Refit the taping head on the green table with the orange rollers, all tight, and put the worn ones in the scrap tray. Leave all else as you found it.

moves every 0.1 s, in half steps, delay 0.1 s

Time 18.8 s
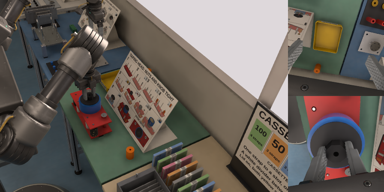C541 R447729504500600500562500578032e461625451 L449682569500600500451500587110e388613561

R502498497500366500500e504500498
R502498497500366500500
R502498497500366500500
R501498498500374500514
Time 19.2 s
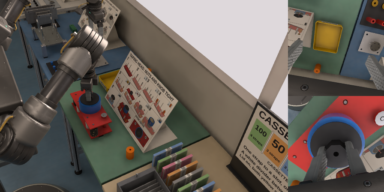C541 R447729504500600500468500595032e459623451 L449682569500600500451500587110e388613561

R501498498500412500513
R503498499500464500500
R503500499500536500500
R500502500500594500500
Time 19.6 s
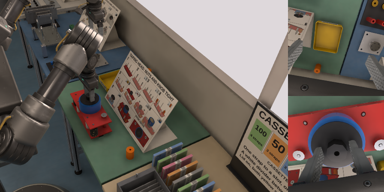C541 R448729503500600500458500591045e458622451 L449682568500600500451500587110e388613561

R500500500500626500500
R500500500500636500500
R500498500500636500500
R498500499500634500500
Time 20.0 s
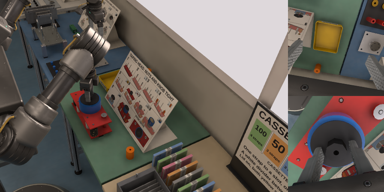C541 R448729503500600500544500590045e464627450 L449682568500600500451500587110e388613561

R500500500500634500500
R500500500500636500500e522526499
R500500500500636500500
R500500500500636500500
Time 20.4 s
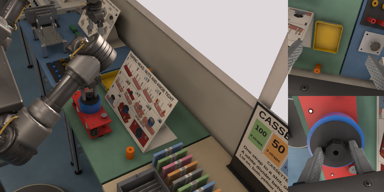C541 R448729503500600500595500532045e468632450 L449682569500600500451500587110e388613561

R500500500500634500500
R500500500500636500500
R498500499500634500500e513524501
R498500499500634500500
